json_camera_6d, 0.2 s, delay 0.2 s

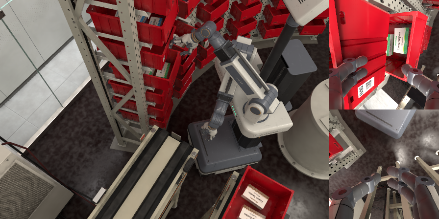R 263 167 1717, -13 46 88, 67 69 -26, 10, tips 0 -14 145, 12 13 146, -12 13 146. L 68 -334 1486, -58 22 78, 76 50 43, 58, tips 0 39 145, 12 -37 147, -12 -37 147. Camera 2442, 0 -48 -88
{"right": {"position": [0.263, 0.167, 1.717], "rotation": [0.729, -0.557, 0.398, 0.673, 0.691, -0.264], "gripper": 0.010, "thumb": [0.000, -0.014, 0.145], "index": [0.012, 0.013, 0.146], "middle": [-0.012, 0.013, 0.146]}, "left": {"position": [0.068, -0.334, 1.486], "rotation": [0.297, -0.840, 0.454, 0.757, 0.497, 0.425], "gripper": 0.058, "thumb": [0.000, 0.039, 0.145], "index": [0.012, -0.037, 0.147], "middle": [-0.012, -0.037, 0.147]}}

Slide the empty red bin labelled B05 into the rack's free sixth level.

{"right": {"position": [0.263, 0.167, 1.717], "rotation": [0.729, -0.557, 0.398, 0.673, 0.691, -0.265], "gripper": 0.010, "thumb": [0.000, -0.014, 0.145], "index": [0.012, 0.013, 0.147], "middle": [-0.012, 0.013, 0.147]}, "left": {"position": [0.039, -0.342, 1.491], "rotation": [0.298, -0.841, 0.453, 0.755, 0.497, 0.427], "gripper": 0.060, "thumb": [0.000, 0.039, 0.145], "index": [0.012, -0.039, 0.147], "middle": [-0.012, -0.038, 0.147]}}
